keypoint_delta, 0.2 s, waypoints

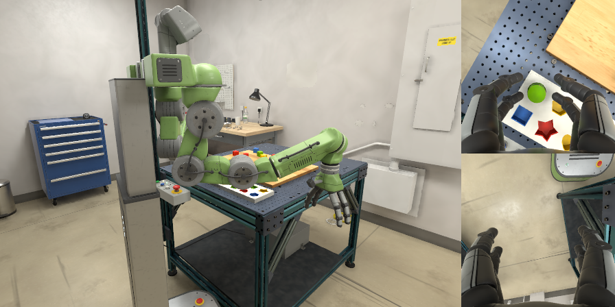R 326 434 831, 0 100 0, -46 0 89, 126, tips 18 -74 147, 18 74 147, -18 74 147, -18 -74 147. L -241 452 1639, 10 94 33, 95 0 -30, 49, tips 18 33 146, 18 -33 146, -18 -33 146, -18 33 146. Base. Camera 523, 0 25 97, 100 1 0

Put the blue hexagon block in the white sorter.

R500500500500500500500500500 L519480505506500495499500501t500500500i500500500m500500500 B500500500
